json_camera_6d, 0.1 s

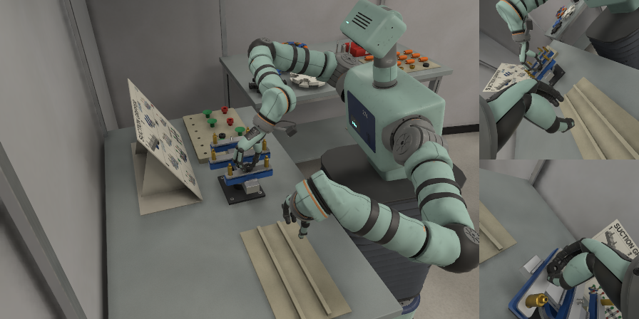R 25 17 1043, 3 81 58, -92 25 -30, 18, tips 12 24 104, 19 56 105, 3 53 105. L 129 151 829, 3 81 58, 31 55 -78, 36, tips 13 -15 104, 18 -64 105, 3 -63 105. Base. Camera 750, -3 -81 -58
{"right": {"position": [0.025, 0.017, 1.043], "rotation": [0.389, 0.530, -0.754, -0.921, 0.249, -0.301], "gripper": 0.018, "thumb": [0.012, 0.024, 0.104], "index": [0.019, 0.056, 0.105], "middle": [0.003, 0.053, 0.105]}, "left": {"position": [0.129, 0.151, 0.829], "rotation": [0.951, -0.200, 0.235, 0.308, 0.550, -0.777], "gripper": 0.036, "thumb": [0.013, -0.015, 0.104], "index": [0.018, -0.064, 0.105], "middle": [0.003, -0.063, 0.105]}, "base": [0.000, 0.000, 0.000]}

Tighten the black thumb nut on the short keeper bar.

{"right": {"position": [0.026, 0.016, 1.043], "rotation": [0.316, 0.548, -0.774, -0.948, 0.207, -0.240], "gripper": 0.003, "thumb": [0.017, 0.050, 0.092], "index": [0.017, 0.036, 0.097], "middle": [0.004, 0.045, 0.102]}, "left": {"position": [0.129, 0.151, 0.829], "rotation": [0.951, -0.199, 0.236, 0.308, 0.549, -0.777], "gripper": 0.036, "thumb": [0.013, -0.015, 0.104], "index": [0.018, -0.064, 0.105], "middle": [0.003, -0.063, 0.105]}, "base": [0.000, 0.000, 0.000]}
